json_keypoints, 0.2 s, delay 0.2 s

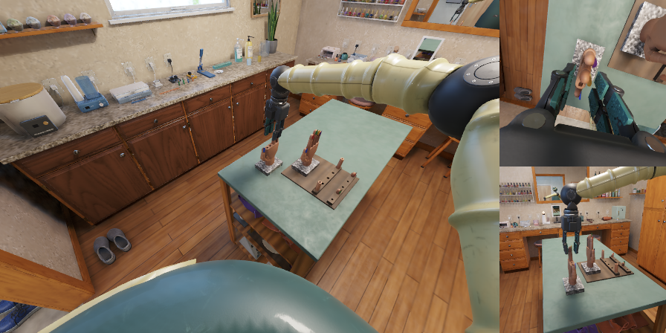R 694 405 210, 0 7 -100, -12 -99 -7, 34. Base. Camera 112 52 684, 54 45 -72, 64 -77 0
{"arm": {"points": [693.9, 396.8, 329.3, 697.5, 431.8, 211.4, 691.3, 378.2, 207.7]}, "base": [0.0, 0.0, 0.000]}

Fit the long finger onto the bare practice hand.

{"arm": {"points": [694.1, 396.3, 343.7, 697.6, 431.3, 225.8, 691.4, 377.7, 222.2]}, "base": [0.1, 0.0, 0.000]}
